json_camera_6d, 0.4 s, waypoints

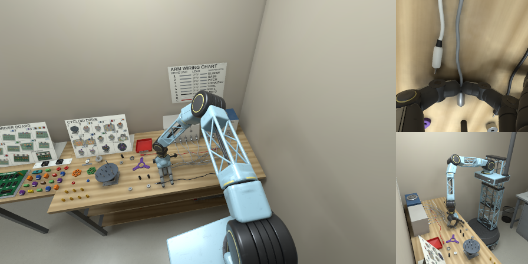R -246 286 1222, -6 76 65, 36 63 -69, 1, tips 0 -15 158, 30 118 163, 0 9 160, -30 118 163. Base. Camera 1075, 0 -70 -71
{"arm": {"position": [-0.246, 0.286, 1.222], "rotation": [0.932, -0.188, 0.310, 0.357, 0.626, -0.694], "gripper": 0.001, "thumb": [0.000, -0.015, 0.158], "index": [0.030, 0.118, 0.163], "middle": [0.000, 0.009, 0.160], "ring": [-0.030, 0.118, 0.163]}, "base": [0.000, 0.000, 0.000]}

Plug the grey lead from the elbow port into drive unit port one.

{"arm": {"position": [-0.245, 0.256, 1.196], "rotation": [0.956, -0.140, 0.259, 0.287, 0.648, -0.705], "gripper": 0.000, "thumb": [0.000, -0.012, 0.156], "index": [0.030, 0.121, 0.160], "middle": [0.000, 0.005, 0.158], "ring": [-0.030, 0.117, 0.163]}, "base": [0.000, 0.000, 0.000]}
